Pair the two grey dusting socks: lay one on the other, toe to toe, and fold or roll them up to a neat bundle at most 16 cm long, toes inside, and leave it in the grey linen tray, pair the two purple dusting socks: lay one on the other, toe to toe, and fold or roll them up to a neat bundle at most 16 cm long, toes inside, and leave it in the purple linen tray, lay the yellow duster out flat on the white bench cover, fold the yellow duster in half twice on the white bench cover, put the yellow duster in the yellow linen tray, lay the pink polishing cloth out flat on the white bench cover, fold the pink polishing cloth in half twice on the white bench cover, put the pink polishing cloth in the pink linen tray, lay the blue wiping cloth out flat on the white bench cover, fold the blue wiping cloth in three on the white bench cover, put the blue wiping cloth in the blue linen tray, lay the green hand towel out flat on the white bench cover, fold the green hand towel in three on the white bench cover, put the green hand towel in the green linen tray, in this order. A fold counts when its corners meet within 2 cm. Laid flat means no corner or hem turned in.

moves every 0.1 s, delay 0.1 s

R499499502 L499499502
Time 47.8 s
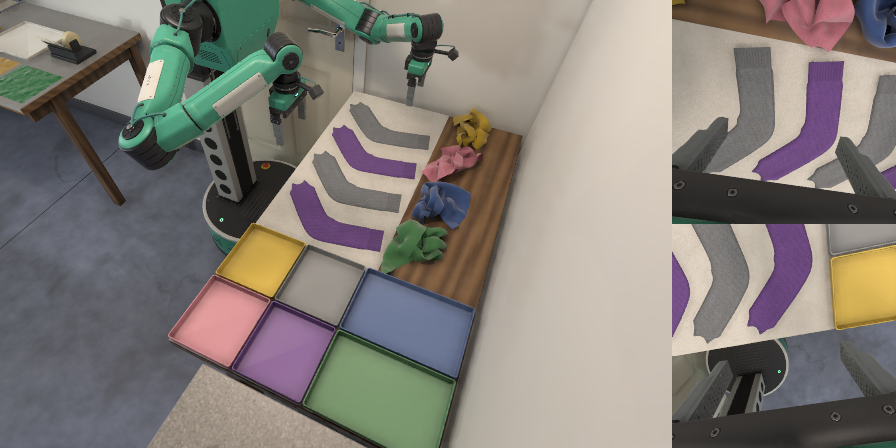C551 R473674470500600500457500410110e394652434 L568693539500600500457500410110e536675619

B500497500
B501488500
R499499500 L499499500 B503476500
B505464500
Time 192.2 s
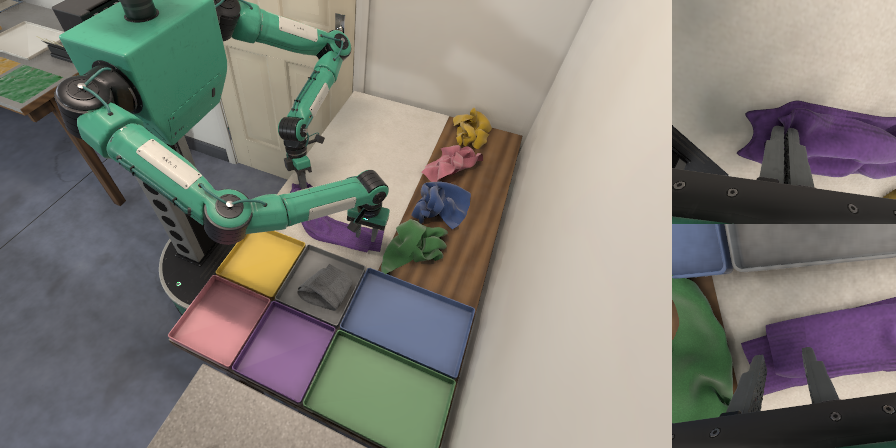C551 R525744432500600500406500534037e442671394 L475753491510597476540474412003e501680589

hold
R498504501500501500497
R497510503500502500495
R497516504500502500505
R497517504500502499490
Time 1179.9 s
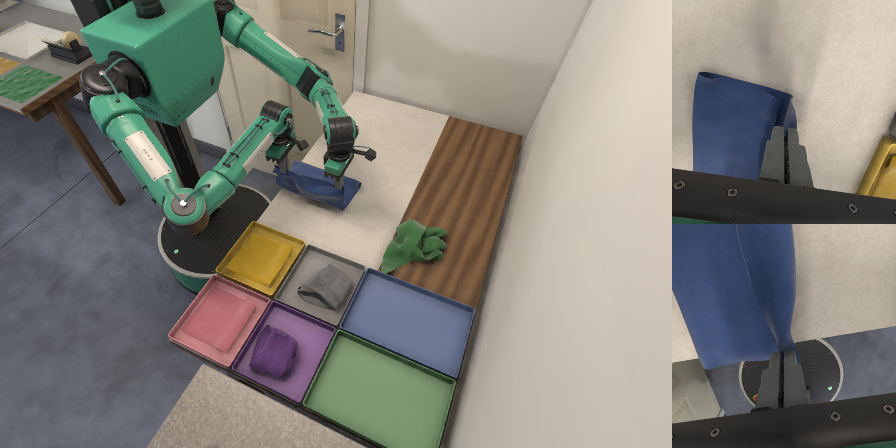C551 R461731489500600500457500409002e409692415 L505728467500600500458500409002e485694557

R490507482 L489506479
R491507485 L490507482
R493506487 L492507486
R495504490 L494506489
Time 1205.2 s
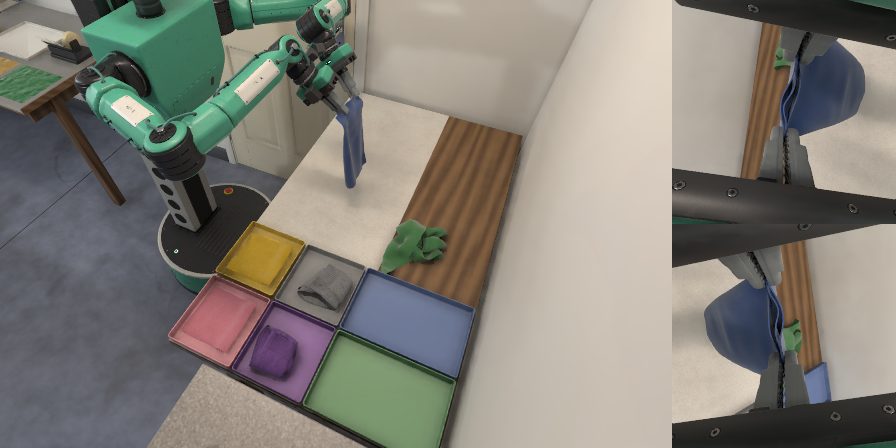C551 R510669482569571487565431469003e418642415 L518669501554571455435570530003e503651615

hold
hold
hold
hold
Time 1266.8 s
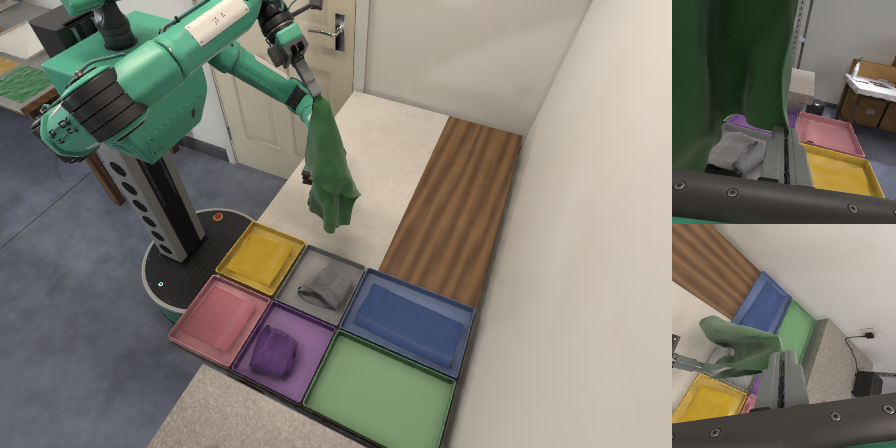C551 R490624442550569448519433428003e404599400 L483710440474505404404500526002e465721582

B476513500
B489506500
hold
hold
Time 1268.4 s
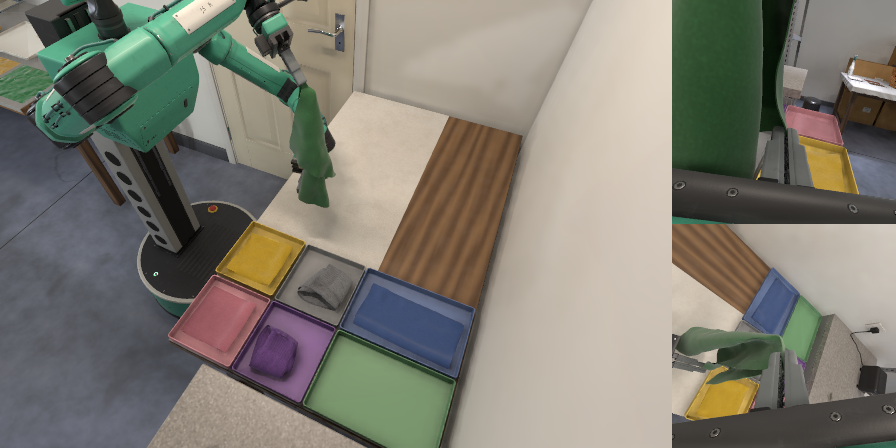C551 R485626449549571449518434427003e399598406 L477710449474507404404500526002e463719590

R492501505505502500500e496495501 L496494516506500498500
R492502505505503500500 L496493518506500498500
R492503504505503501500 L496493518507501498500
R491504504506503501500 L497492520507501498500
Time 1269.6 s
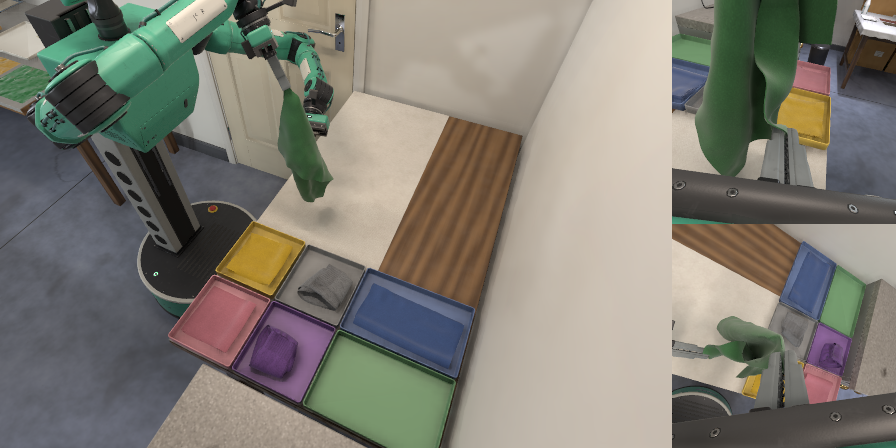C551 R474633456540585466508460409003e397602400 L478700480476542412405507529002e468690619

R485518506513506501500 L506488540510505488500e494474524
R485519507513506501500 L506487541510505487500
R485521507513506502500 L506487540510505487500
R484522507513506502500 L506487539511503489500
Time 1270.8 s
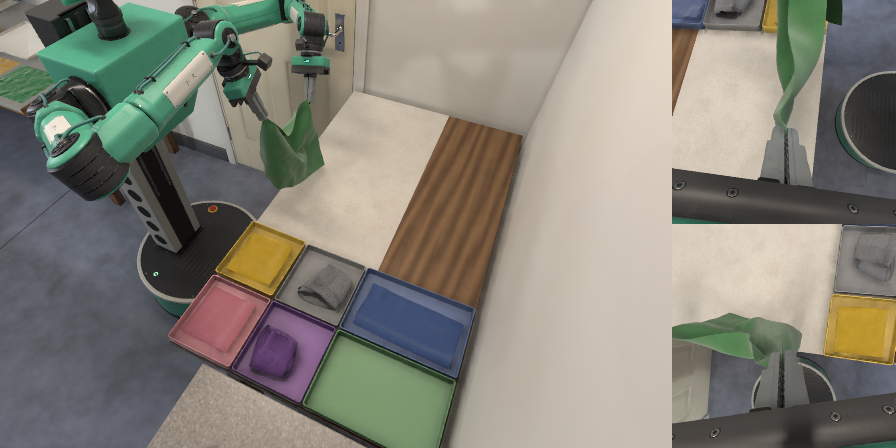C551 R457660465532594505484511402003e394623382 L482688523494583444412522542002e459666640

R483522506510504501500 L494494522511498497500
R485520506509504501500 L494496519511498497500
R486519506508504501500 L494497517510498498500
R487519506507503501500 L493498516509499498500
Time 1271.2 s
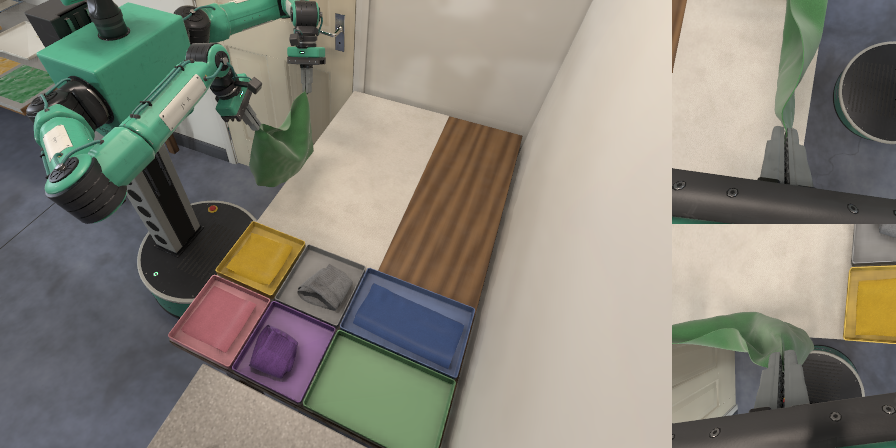C551 R450670468532593516477524406003e391632377 L480686533500590457411520542002e457663642

R487518506507503501500 L493498515509499498500
R487517506507503500500 L493499514508499498500
R488517506506503500500 L493499513508499498500
R489515505505502500500 L493500513507499498500
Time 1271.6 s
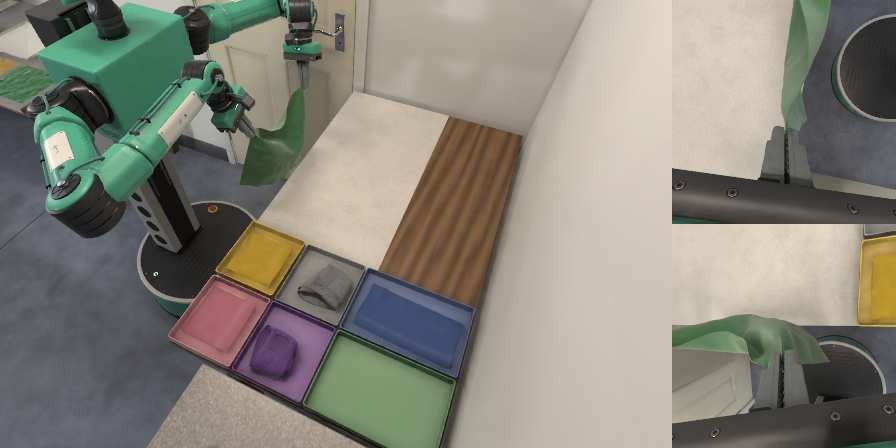C551 R446678470532592524472533410003e388639374 L478685539503595469411517543002e457661642

R490514505505502501500 L494499512507499499500
R491512504505502501500e495509496 L494499510506499499500
R492511503505502500500 L495499508506499499500
R495506501 L496499505
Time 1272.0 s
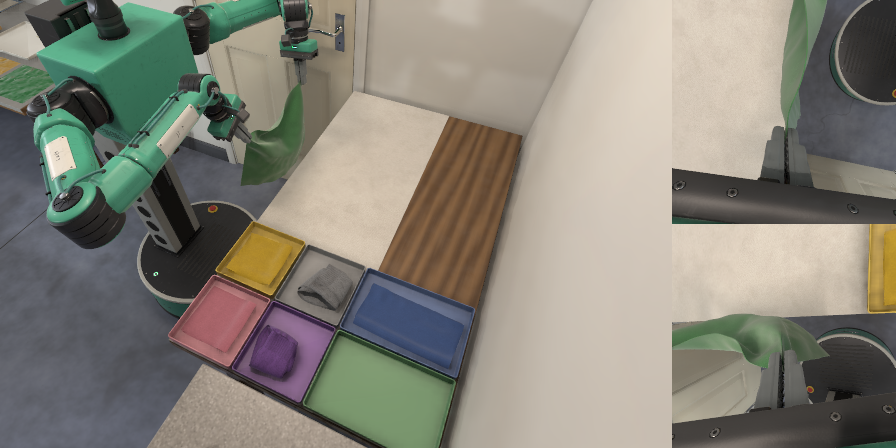C551 R442684473531590529469539413003e387644372 L476685544505597478411514543002e456660643

R497502500
hold
hold
hold
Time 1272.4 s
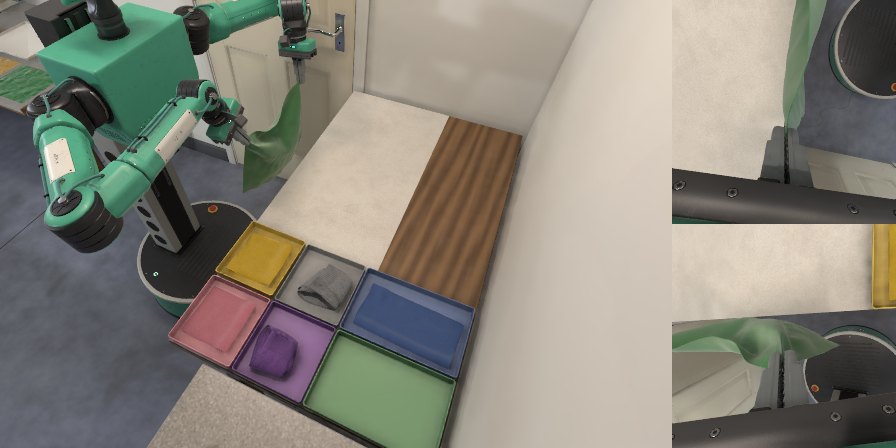C551 R441686473532589531468541415003e386645371 L475685546506598481411514543002e457660643

hold
L498499498
R499500499
hold
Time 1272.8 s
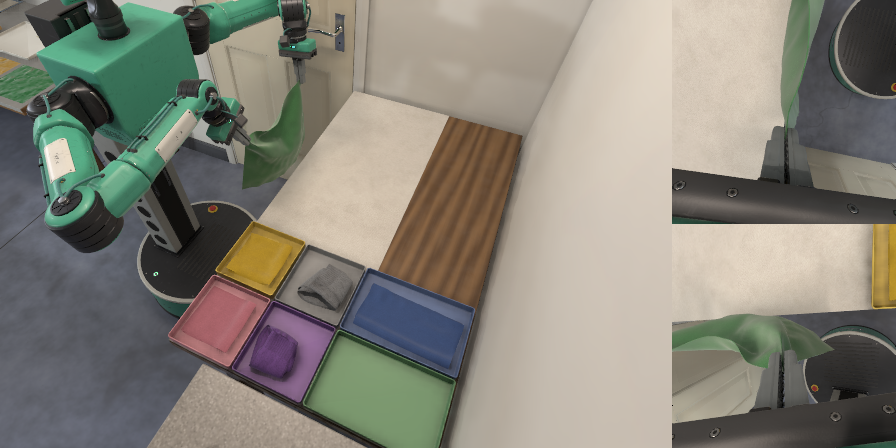C551 R441686473532589531468541415003e386645371 L475685545506598481411513543002e457660642

hold
hold
hold
hold
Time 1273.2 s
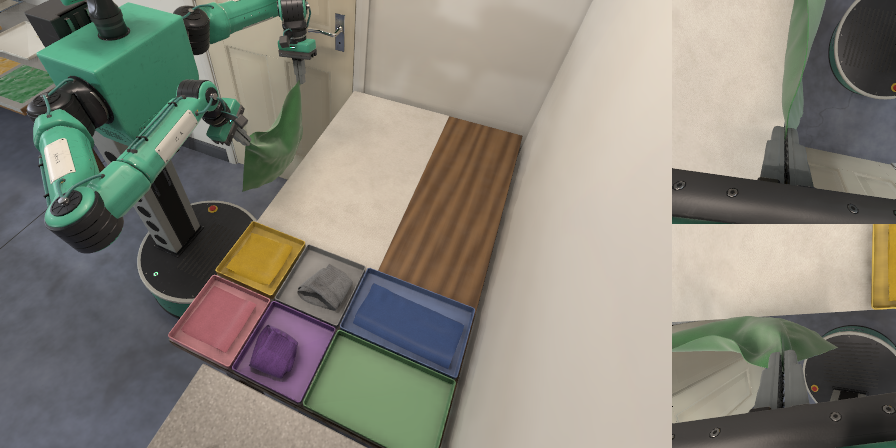C551 R441686473532589531468541415003e386645371 L475685545506598481411513543002e457660642

hold
hold
hold
hold
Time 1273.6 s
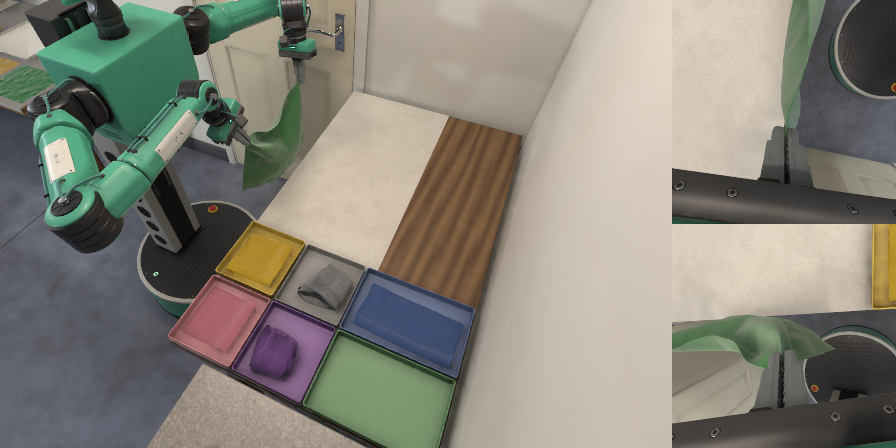C551 R441686473532589531468541415003e386645371 L475685545506598481411513543002e457660642

hold
hold
hold
hold
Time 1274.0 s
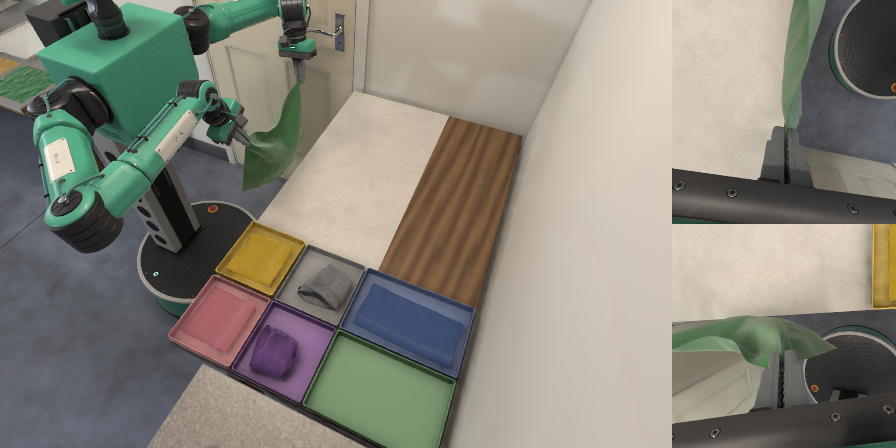C551 R441686473532589531468541415003e386645371 L475685545506598481411513543002e457660642

hold
hold
hold
hold
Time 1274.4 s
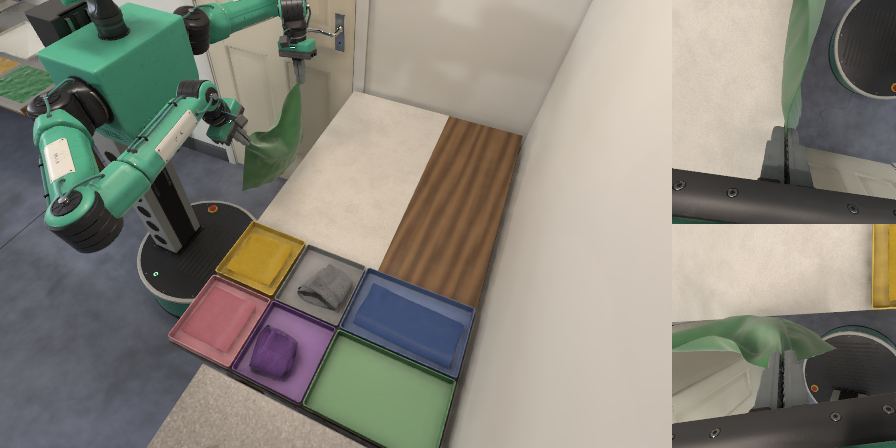C551 R441686473532589531468541415003e386645371 L475685545506598481411513543002e457660642

hold
hold
hold
hold
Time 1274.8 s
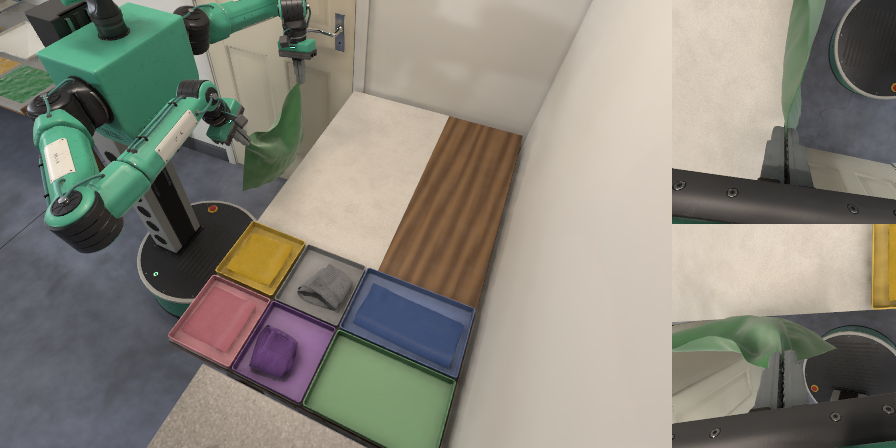C551 R441686473532589531468541415003e386645371 L475685545506598481411513543002e457660642

hold
hold
R497503499 L498503500
R497508499 L498507501501500499500
R496512500501500501500 L497511502502500499500
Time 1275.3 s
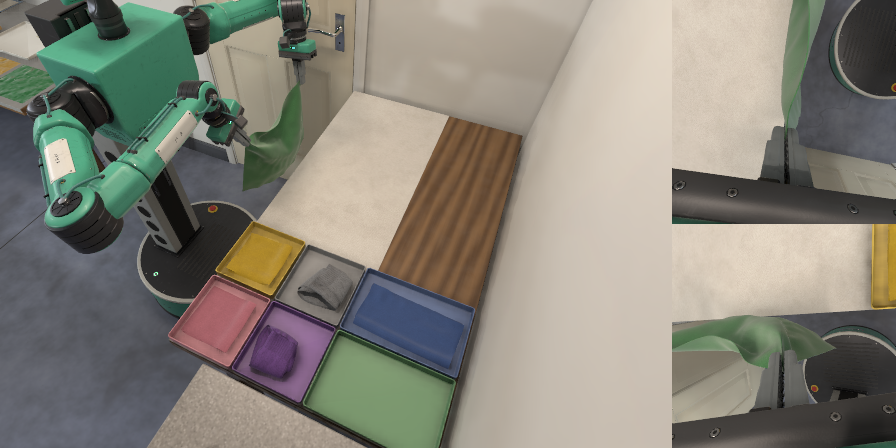C551 R441688473532589531468541415003e385646371 L475687545506598482411514543002e456660643

R496513500 L497513502502500500500
R496515500502500501500 L496515502502500500500
R495517500502500501500 L496517503503500499500
R494519499502500501500 L496519504503500499500
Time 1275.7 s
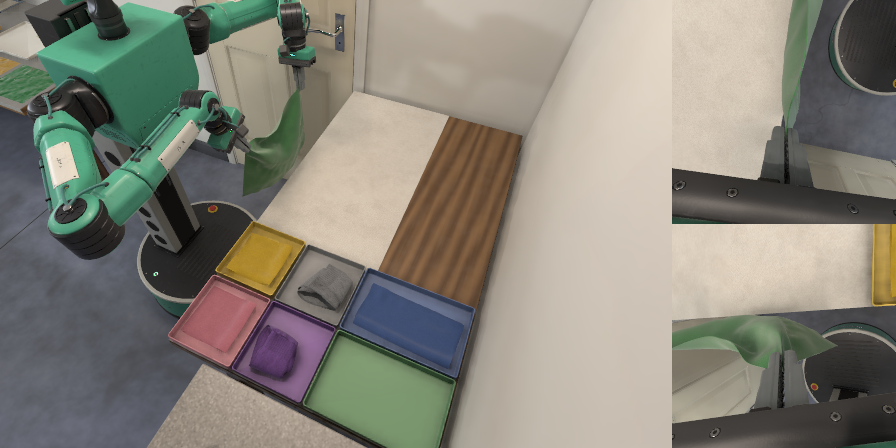C551 R440693473530589533468542415003e385649370 L474693546506599485411513543002e456661643

R495520498502500501500 L497519504503499500500
R496520499 L497519504503499500500
R496520500501500501500 L497519503503500499500
R495518500501500502500 L497518503
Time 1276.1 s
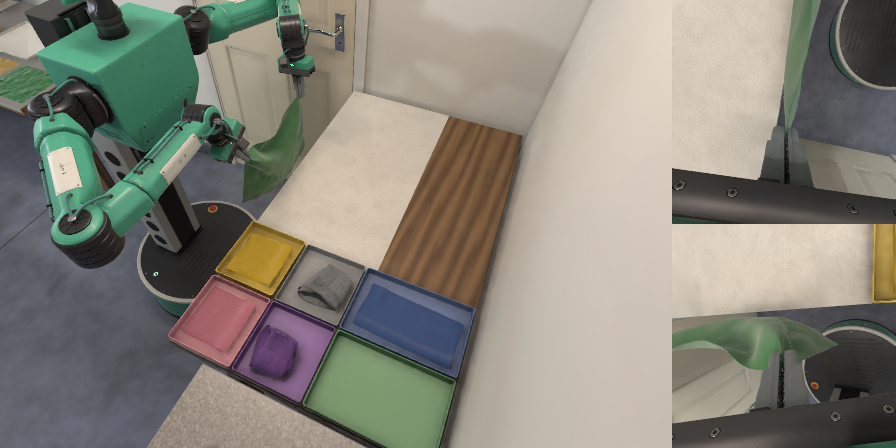C551 R438702473530589535467544416003e383656369 L474701548507599489410511542002e455663644

R496515499e497507498 L497515503502500500500
R497512499501500500500 L497512503502500500500e500500500
R497509499501500500500 L497509502502500500500
R498504499 L498504501
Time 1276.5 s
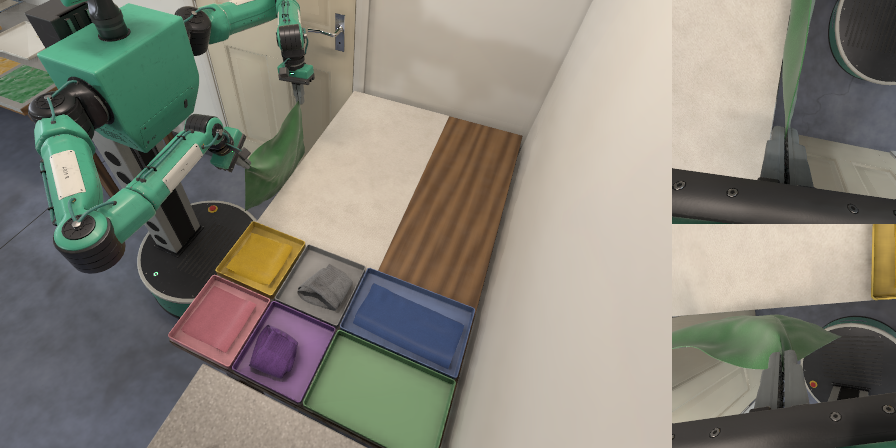C551 R437708473528589536467545417003e382660369 L473708549507599492410510543002e454663645

R498502499
hold
hold
hold
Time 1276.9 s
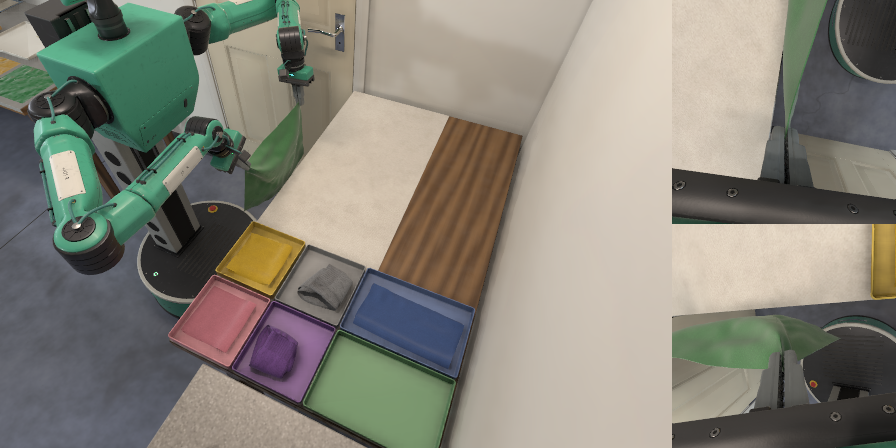C551 R437709472528589536467545417003e381660369 L473709550507599492410510543002e454664645

hold
hold
hold
hold
hold
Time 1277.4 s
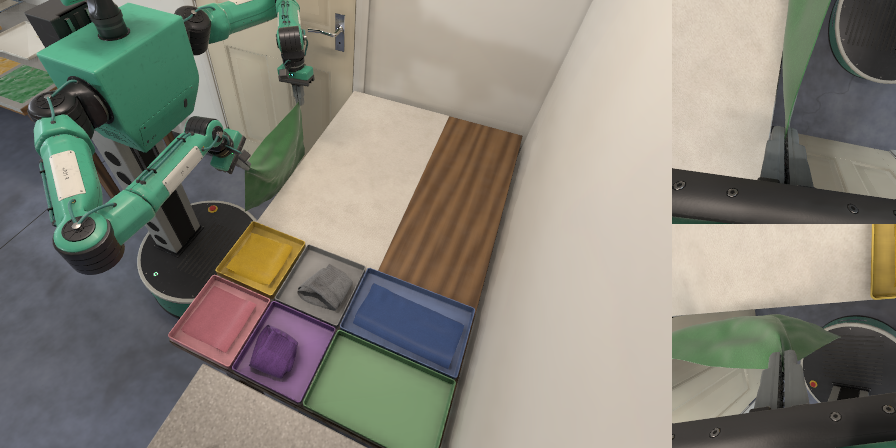C551 R437709472528589536467545417003e381660369 L473709550507599492410510543002e454664645

hold
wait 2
R502501499500501502500 L502501499
R506504498500502503500 L506503497501500501500
R509506497500503503500 L509505497502500502500
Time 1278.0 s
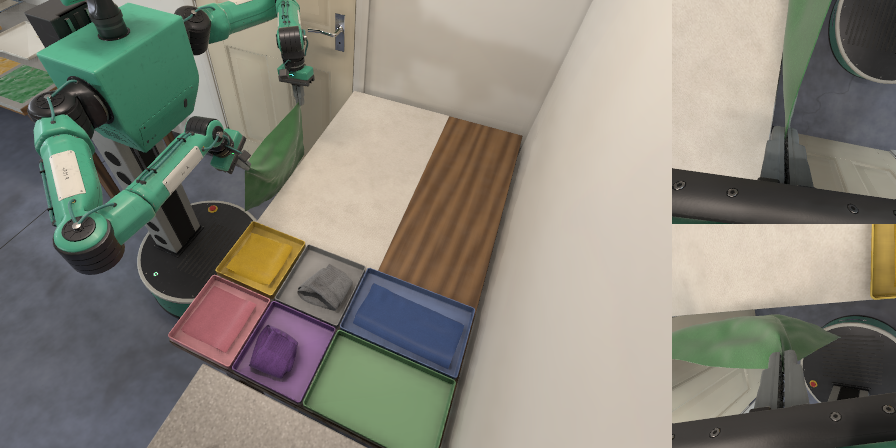C551 R437709472527589536466544417003e382660369 L473709549507599492410510543002e454664645

R509508497500504504500 L510505496502500502500
R510508496500504504500 L511505495502500501500
R512509495500505505500 L513506495503500501500
R514510494500505505500 L516507494503500502500
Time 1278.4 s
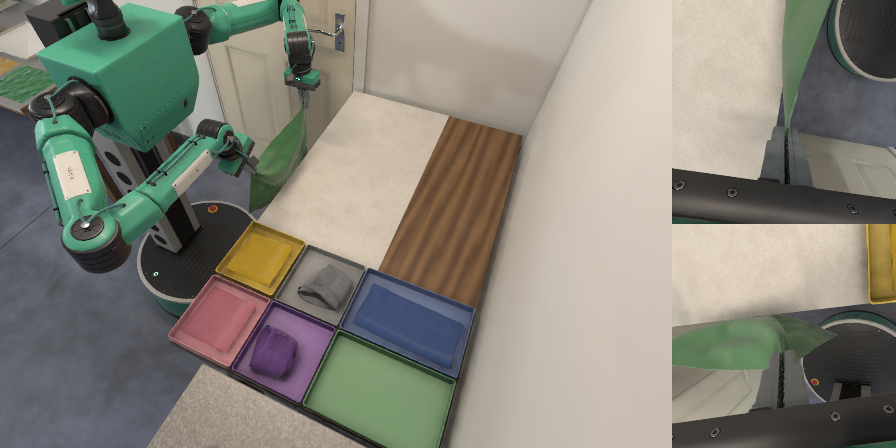C551 R443713471523591535458542419003e385662371 L479712548504600496410506543002e458667640

R516512493500506506500 L518508493503500503500
R517513492500506506500 L520510492503500504500
R518514491500506507500 L521512491503500504500
R520515491499507508500 L522514490503500504500
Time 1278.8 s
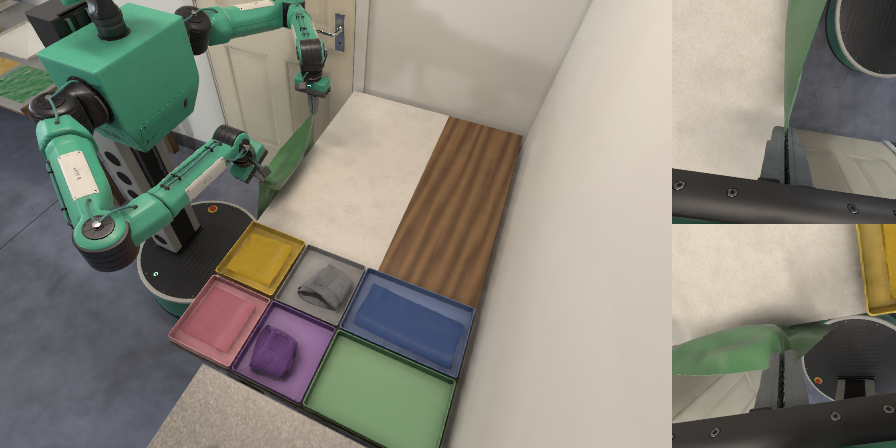C551 R449718468518592533449538422003e387664372 L486715545500600499410500543002e463670635

R522517490499508508500 L523515489503500504500
R524517489499508508500e514505511 L525518488503500505500
R524517489500508508500e515505512 L526519487503500506500
R525517489500507508500e515506512 L526519487502500506500
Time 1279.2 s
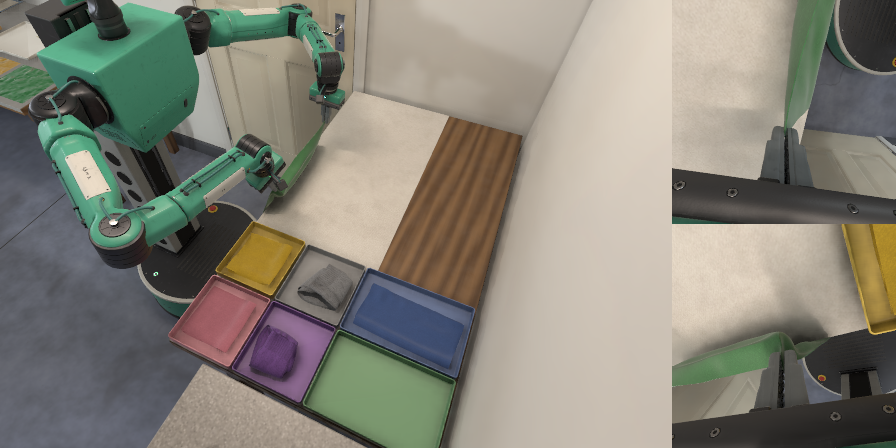C551 R460726464509595531436529429003e394667377 L497723540491600504410490543002e470676623

R525518488501508509500 L527519487502500505500
R525517488501508509500 L526518488503500505500e514507471
R524518488501507509500 L524518490503500505500
R523517488501507508500 L524517490503500505500
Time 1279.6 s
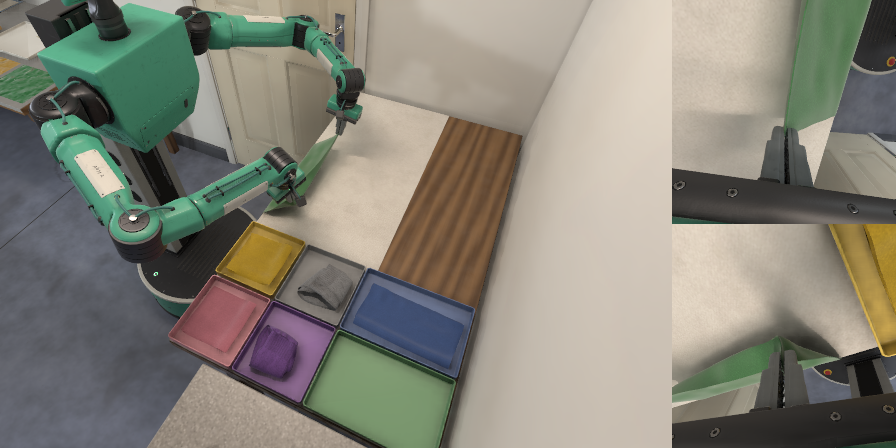C551 R470733460501595531426522436003e399670382 L508731535483598507411482542002e475679615

R522515489502507508500 L523516490503500505500
R520514490502506508500 L522515489503500505500
R518513490502506507500 L520514489502500504500
R517512491502506506500 L519512490502500503500
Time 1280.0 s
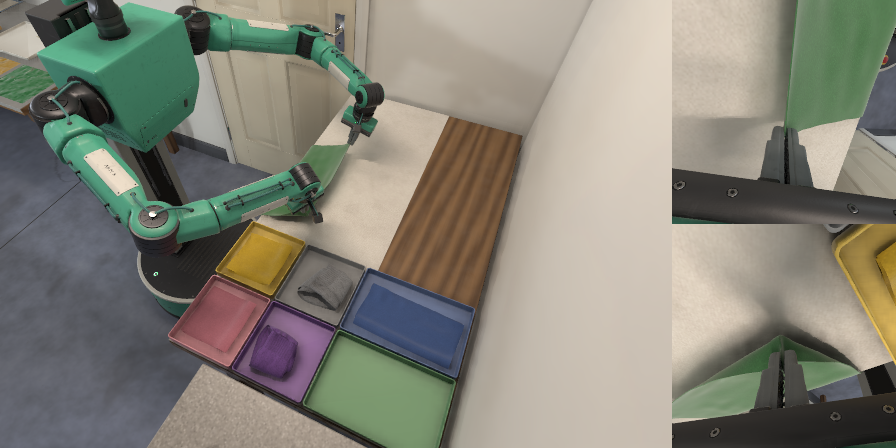C551 R480741455491593535418513444003e406675390 L519739531474596512414471541002e480683599

R516511491502506505500 L517510492502500503500
R514510492502505505500 L515508493502500503500
R512509494502504505500 L513508494502500502500
R511508495502504504500 L511508495501500502500
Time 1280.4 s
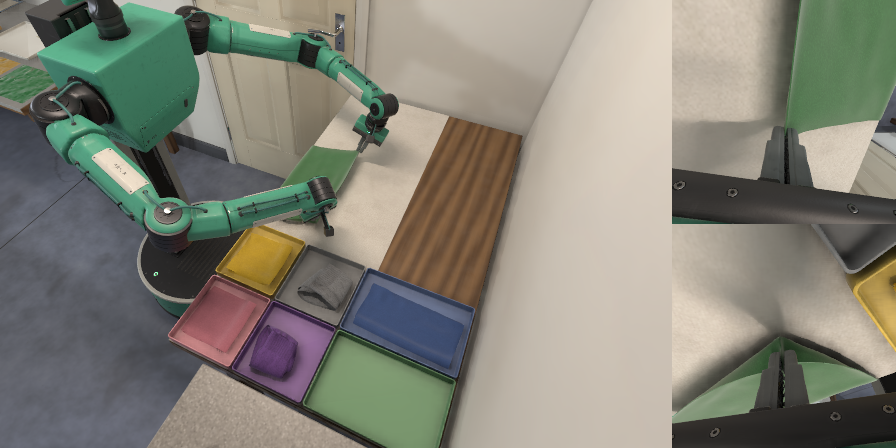C551 R487745452487591538413508451003e409678394 L526743528470594514415467541002e482684591

R509507495501504504500 L510507495501500502500
R507506496501503503500 L508505496501500502500
R505506496501502502500 L507504496
R503503498
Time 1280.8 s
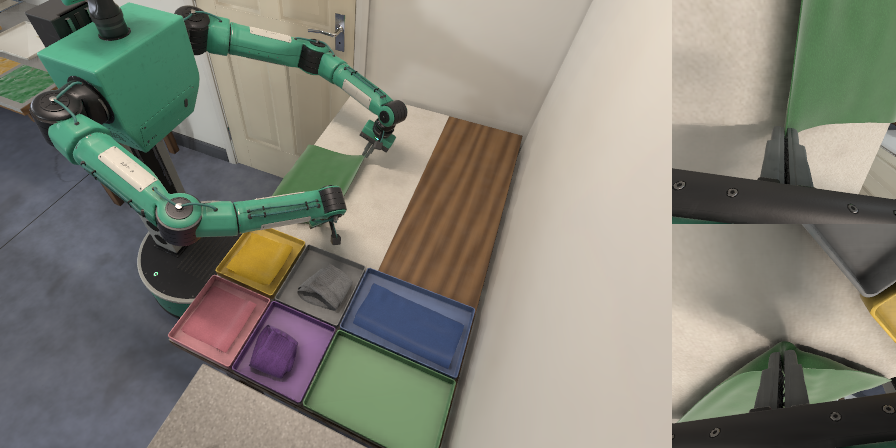C551 R491748450483589541411504455003e412680400 L531747526466593515416463540002e483685583

hold
hold
L499499500
R499500499500501500500
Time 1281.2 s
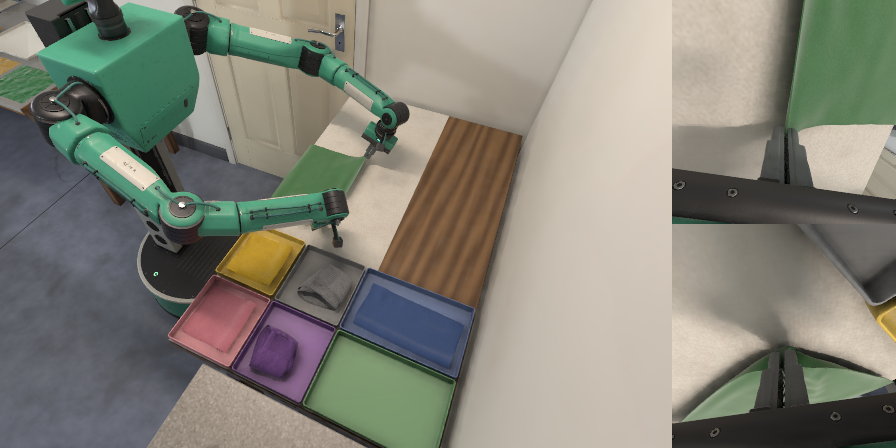C551 R492749449483589542410503456003e413681401 L532748525466593515416463540002e484685582

R501500498500501501500 L501500498501500501500
R503501497 L504501497
R506502496500501501500 L506502497
R506503496500501502500 L507503497
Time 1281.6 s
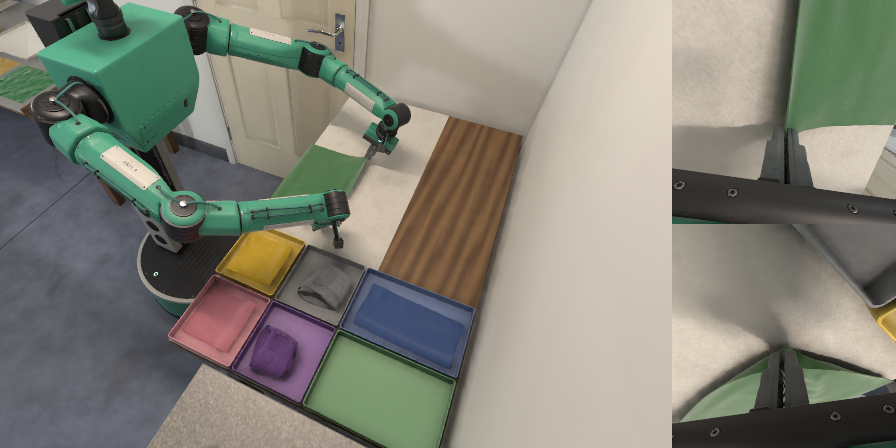C551 R493750448482589542410502457003e415681403 L533748525465592516417462540002e484685578

R505502497 L506503497501500501500
R504502498500501501500 L505502497
hold
hold
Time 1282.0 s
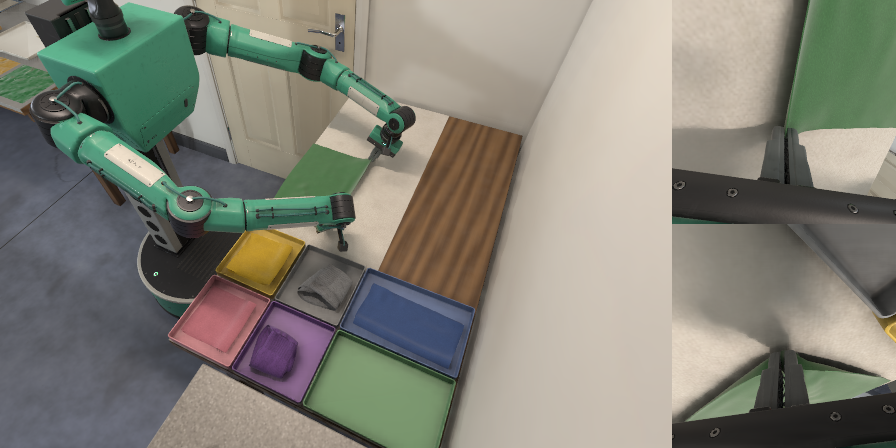C551 R496750447480588543409500458003e417681407 L536750524464592517417460539002e484685574

R499501499499500499500 L499499501
hold
hold
hold
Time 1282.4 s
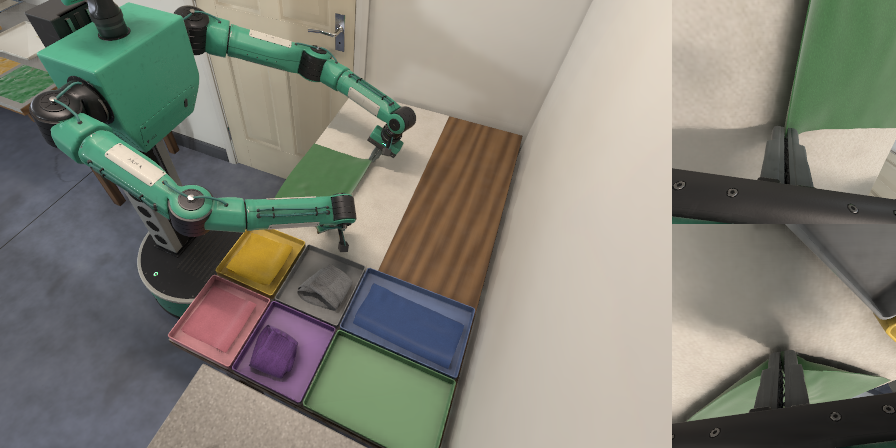C551 R496750447480588543409500458003e417682407 L536750524464592517417461539002e484684573

hold
R499501500499500500514 L498498500500500500514
R500502500499500500519 L498497500500500500516
R500502499 L498497501499500499500
R500500498500500499510 L498497500499500498508
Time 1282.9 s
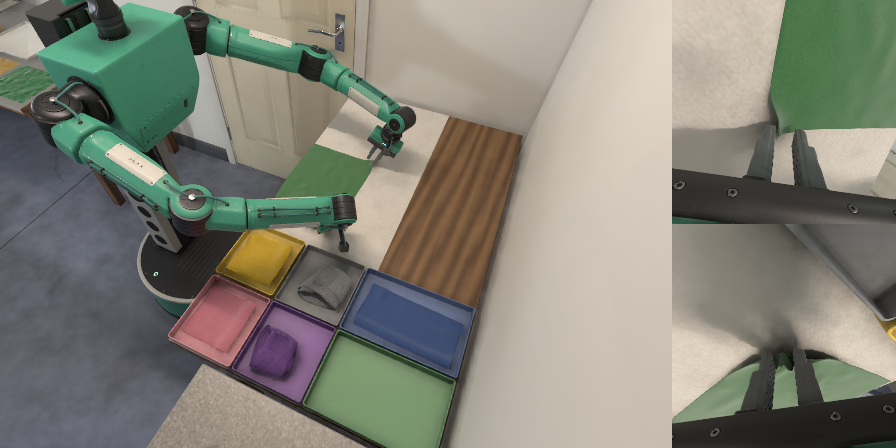C551 R496751447479588542409499458022e417682408 L536750524464592517417461539018e484684574

R500500497498500498500 L499498499498500496500
R501500495496500498504e503495502 L502498497497500494500
R502498492494500497500e503492500 L507498496497500493500e501497503
R503496488492500496500e502491498 L510497494496500492504
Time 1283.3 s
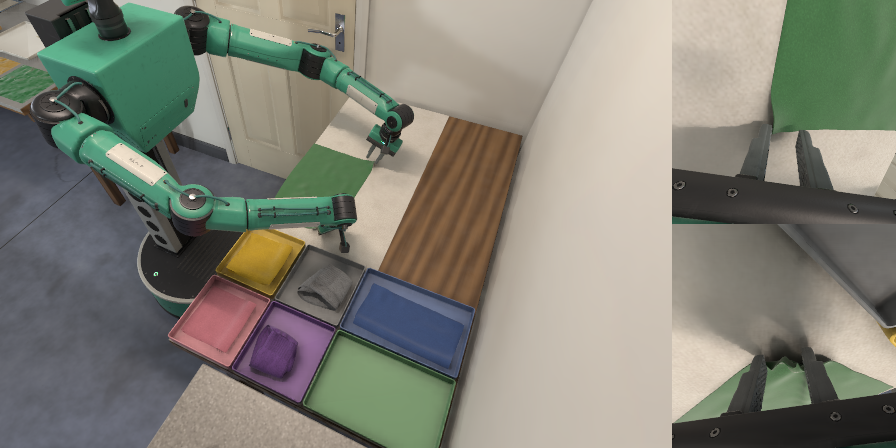C551 R497752446481590540409499458036e417681408 L537749523469594514415466540026e484685577

R504492486490500495500 L511493493495500490500
R503487487488500494504 L509489495495500489504
R501476491485500493500 L506482498495500489500
R499471496484500493500 L502477498495500490500
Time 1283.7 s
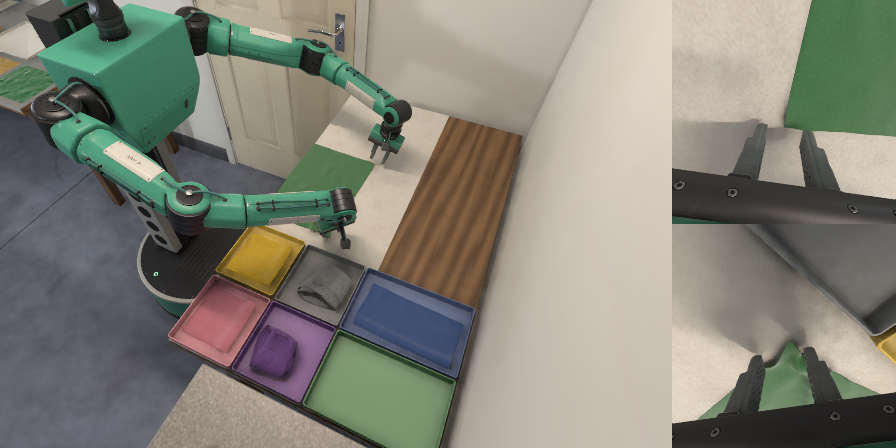C551 R499749441487595527409500458040e417675404 L541747521482598508411480542034e484683582

R499479499490500495500 L500482500497500493500
R499492500
L499499499
R499500499500500500500
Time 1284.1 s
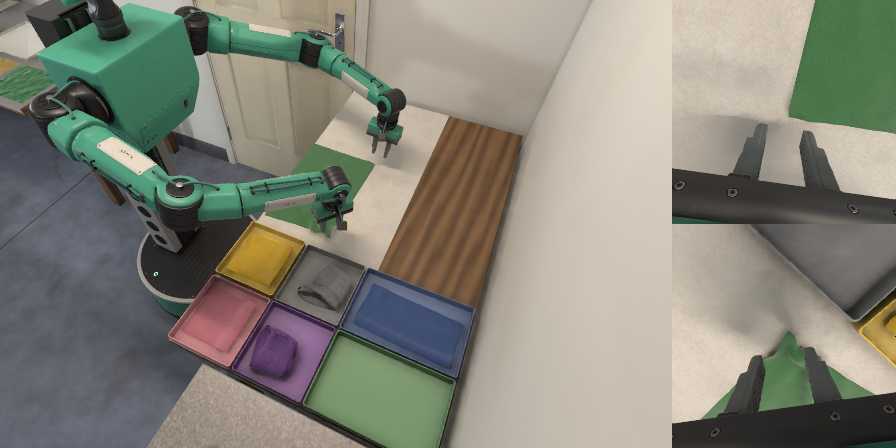C551 R499741440494599513409500458040e416668401 L542741521492600504410491543034e484681588

hold
hold
hold
L499499500
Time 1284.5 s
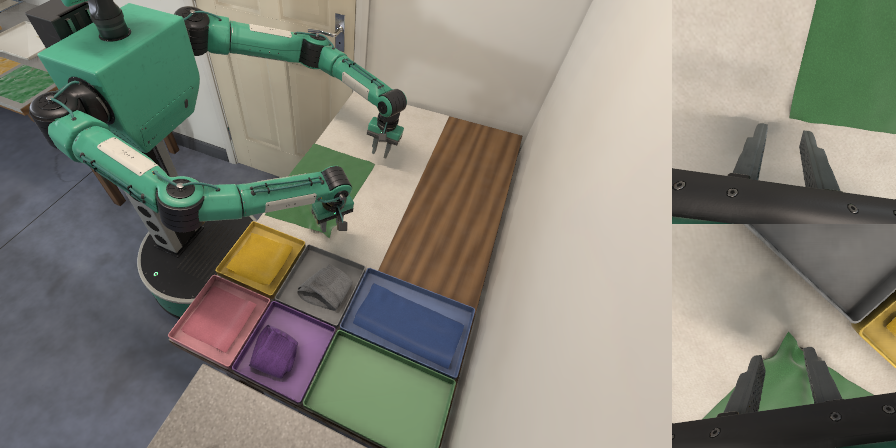C551 R499741440494599512409500458040e416668401 L542741521492600504410491543034e484681588

R498499500
R498498500
hold
L499498500
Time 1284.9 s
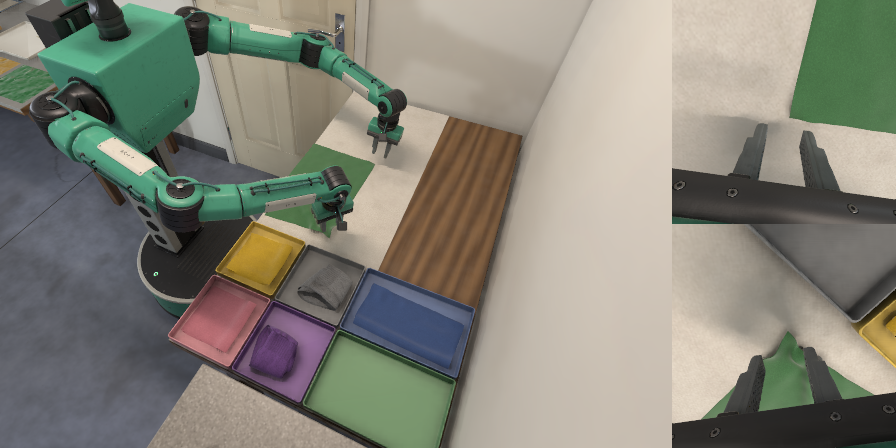C551 R499741440494599512409500458040e416668401 L542741521492600504410491543034e484681588

hold
R496499501500499500500 L498498500500498500504
R492499504500497500500 L497498500500495500500
R487498507499494499500 L496498500500492499500
